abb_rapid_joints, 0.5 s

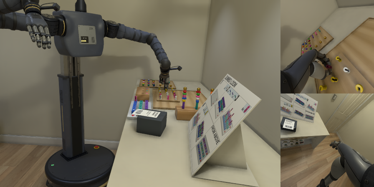R joints 67 97 -48 130 78 -77 46, 415 -400 351, 0 0 -100, 98 -18 0, 96, tips 15 -30 113, 21 123 113, 4 124 114, -13 124 110, -29 118 91. L joints 66 69 -99 95 63 -94 159, 386 504 40, 0 0 -100, 58 -81 0, 9, tips 15 -35 124, 24 -59 125, 7 -59 125, -10 -40 66, -22 -39 59. Torso joints 750. Base. Camera 1311 -761 410, -66 70 -26, 72 69 4
T_ROB_R: MoveAbsJ [67.4,96.8,-48.3,129.6,78.2,-76.7,45.7], vmax, fine, tool0;
T_ROB_R: g_MoveTo 96.0;
T_ROB_R: Set_thumb [14.9,-29.9,112.7];
T_ROB_R: Set_index [21.3,122.9,113.3];
T_ROB_R: Set_middle [4.2,124.0,114.4];
T_ROB_R: Set_ring [-12.6,124.1,110.0];
T_ROB_R: Set_little [-28.9,118.4,91.1];
T_ROB_L: MoveAbsJ [66.1,69.2,-98.7,95.2,63.0,-94.4,159.1], vmax, fine, tool0;
T_ROB_L: g_MoveTo 9.3;
T_ROB_L: Set_thumb [14.9,-34.9,124.2];
T_ROB_L: Set_index [24.0,-59.4,125.2];
T_ROB_L: Set_middle [6.6,-58.9,124.8];
T_ROB_L: Set_ring [-9.6,-40.0,65.9];
T_ROB_L: Set_little [-21.6,-38.8,59.4];
Set_torso [749.8];
Set_base [0.0,0.0,0.0];

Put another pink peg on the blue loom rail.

T_ROB_R: Set_thumb [14.8,-30.2,112.5];
T_ROB_R: Set_index [21.3,123.4,112.8];
T_ROB_R: Set_middle [4.3,123.5,114.2];
T_ROB_R: Set_ring [-12.5,123.9,110.5];
T_ROB_R: Set_little [-29.2,119.6,89.8];
T_ROB_L: MoveAbsJ [66.7,69.9,-98.3,96.1,63.0,-95.3,158.7], vmax, fine, tool0;
T_ROB_L: g_MoveTo 0.4;
T_ROB_L: Set_thumb [15.3,-41.1,122.8];
T_ROB_L: Set_index [23.4,-54.6,124.3];
T_ROB_L: Set_middle [6.2,-54.9,123.9];
T_ROB_L: Set_ring [-9.6,-40.4,64.9];
T_ROB_L: Set_little [-21.0,-39.3,58.3];
